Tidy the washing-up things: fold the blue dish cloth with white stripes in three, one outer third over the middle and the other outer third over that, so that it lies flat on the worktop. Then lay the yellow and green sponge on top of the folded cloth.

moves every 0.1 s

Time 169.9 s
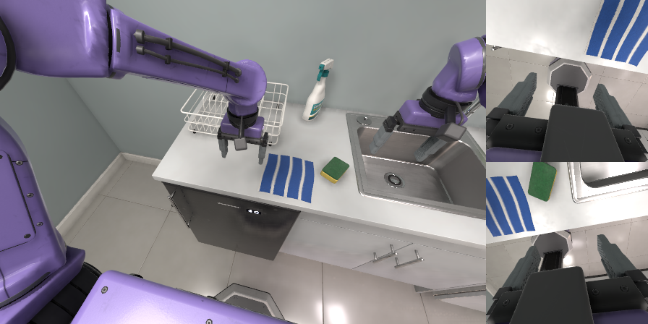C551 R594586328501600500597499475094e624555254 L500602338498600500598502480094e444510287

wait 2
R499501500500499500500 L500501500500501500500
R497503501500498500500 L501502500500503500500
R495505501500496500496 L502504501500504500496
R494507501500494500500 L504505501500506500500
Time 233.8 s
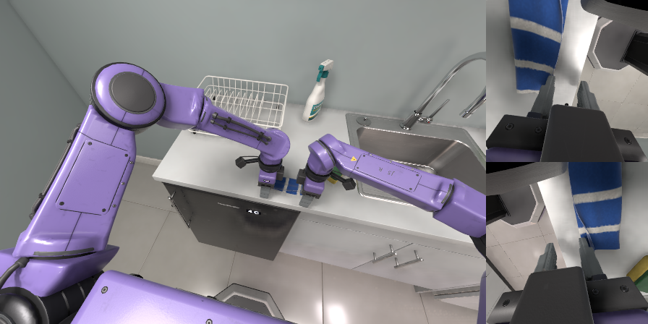C551 R553641327498600494531506595038e613579274 L519644335499600494482494402038e455542315

L499500499502500500500
hold
hold
hold
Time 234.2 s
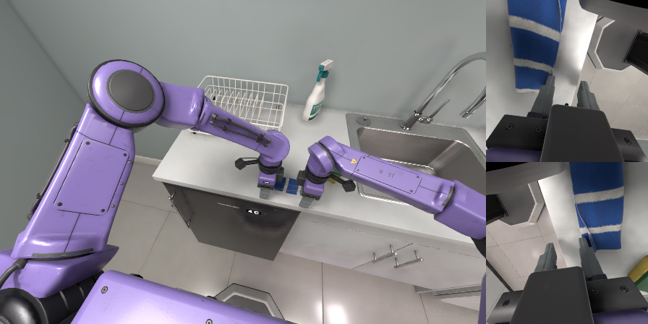C551 R553641327499600495531505595038e613579273 L519645335499600497482496402038e455541314

R500498500 L500495500501501500503
R500497500 L500489499502502499509
R501495500499500500500 L499483499503503499500
R502495500 L497480498503503499507
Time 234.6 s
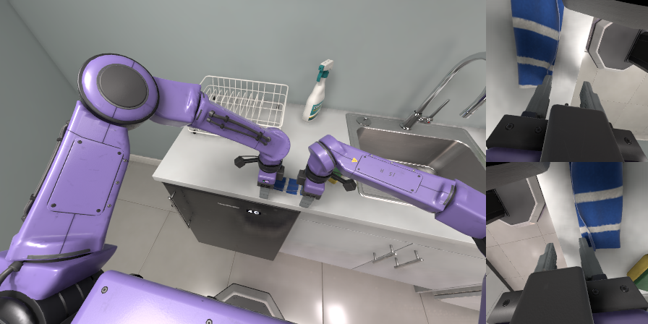C551 R553640327499600495531505595038e613578273 L519641334500600499479499402055e454539313

R502495502498500501500 L494477499503503499500
R502496503498500501500 L491476499502503500509
R502496505498500501500 L484475500e478485493
R502497505498500500500 L477474500500501500509
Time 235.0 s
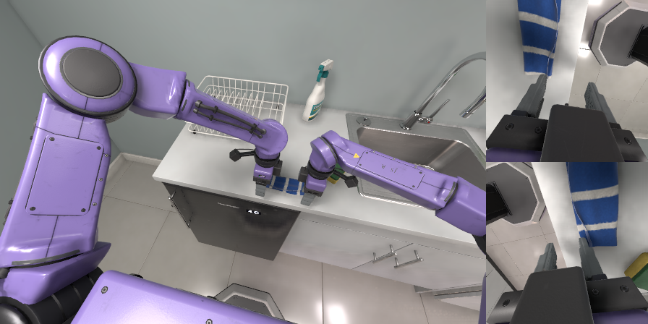C551 R554639328498600492531508595038e613578274 L515632334500600502476502403073e450533310

R503498507498500500500 L469473500500500500500
R503498508497500500500 L463473499500500500508
R504498509 L459474499
R504498510498500501500 L459475500500500500504e458489486
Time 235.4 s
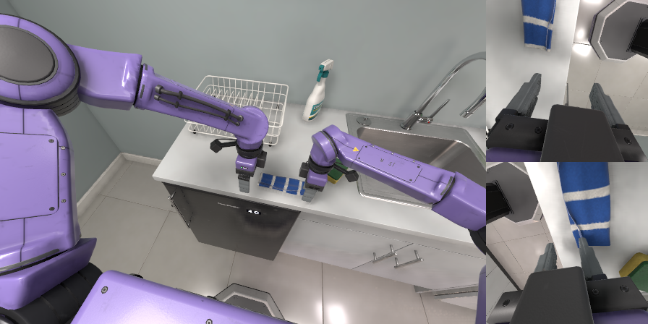C551 R556638331497599489531511594038e612577275 L502623334501600502476502403084e437527306

R505500510498500501500 L461477500
R505501510497500501500 L463478499500500501503
R504503509497500501500 L464480498
R503505507 L464482498499500501503
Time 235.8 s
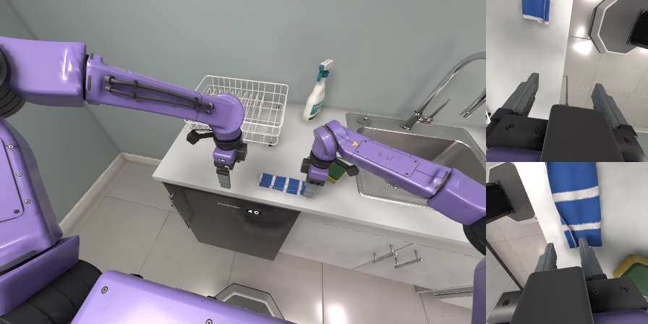C551 R557638334496599486531514594038e610577277 L491616334501600502476503403087e423524300

R502506505498500501500 L466484497
R501506502 L467486497
R500506500 L471488497e472502486
R500506499 L474490498500499501504
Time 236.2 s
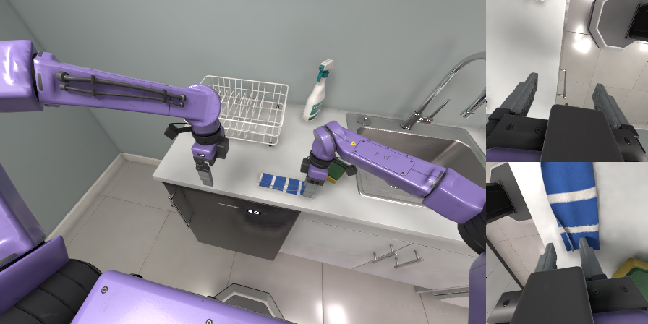C551 R557641335495599485531516594038e609578278 L478610333501600502476502403094e412523294

R499505498 L479492499
R499504498 L483494500
L490497501
L495499501
